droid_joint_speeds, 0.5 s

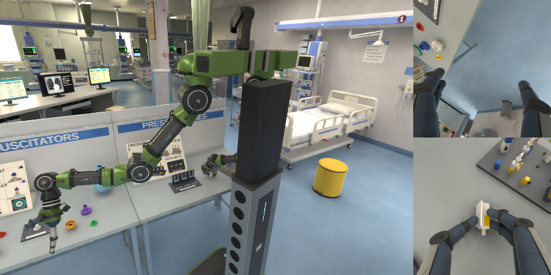R joints -13 -13 81 -24 -28 156, 440 -241 785, 24 -56 -79, -77 -61 19, 14, tips 0 -15 145, 12 16 147, -12 17 146. L joints 63 33 61 -27 -97 -37, 320 820 987, 18 44 -88, -89 -30 -34, 126, tips 0 75 145, 12 -73 147, -12 -73 147. Torso joints 771. Base. Camera -603 794 1717, 67 -63 -39, -68 -73 2

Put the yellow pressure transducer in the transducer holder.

[0.55, -0.13, 0.22, 1.76, 0.10, -1.20, 1.00, 0.000, 0.000, 0.000, 0.000, 0.000, 0.000, 0.000, 0.000, 0.000, 0.00, 0.00, 0.00, 0.00, 0.00, 0.00, 0.00, 0.000, 0.000, 0.000, 0.000, 0.000, 0.000, 0.000, 0.000, 0.000, 0.000, 0.000, 0.000, 0.000]
